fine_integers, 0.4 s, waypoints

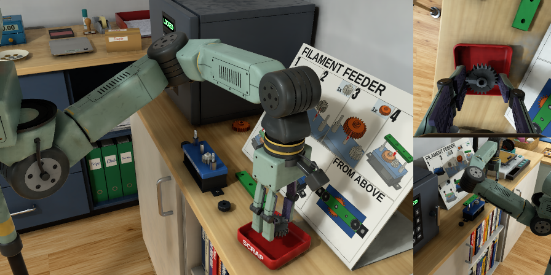R 631 -241 921, 0 0 -100, 94 33 0, 50. Base. Camera 343 -724 1405, 27 82 -50, 95 -31 0
63132,-24142,92103,18157,25612,3,4959,0,0,0

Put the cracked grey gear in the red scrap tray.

63140,-24141,91705,18152,25608,-4,4506,0,0,0
